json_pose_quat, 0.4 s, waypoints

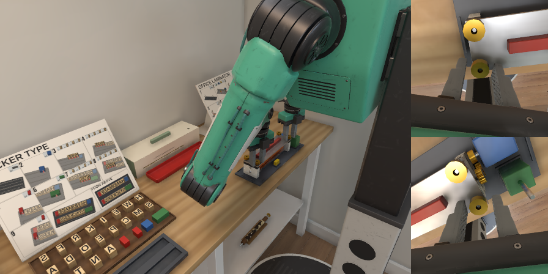R 291 -285 89, 0 -1 -100, -31 -95 1, 33. L 292 -34 91, 0 0 -100, -30 -95 0, 33. Base. Camera -172 723 694, 61 -63 -49, -74 -67 -5
{"right": {"position": [0.291, -0.285, 0.089], "rotation": [0.003, 0.988, -0.156, 0.000], "gripper": 0.033}, "left": {"position": [0.292, -0.034, 0.091], "rotation": [0.001, 0.988, -0.154, -0.001], "gripper": 0.033}, "base": [0.000, 0.000, 0.000]}

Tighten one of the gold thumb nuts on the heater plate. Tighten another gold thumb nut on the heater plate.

{"right": {"position": [0.292, -0.284, 0.089], "rotation": [0.001, 0.990, 0.144, 0.000]}, "left": {"position": [0.291, -0.034, 0.090], "rotation": [0.000, 0.989, 0.146, 0.000]}}
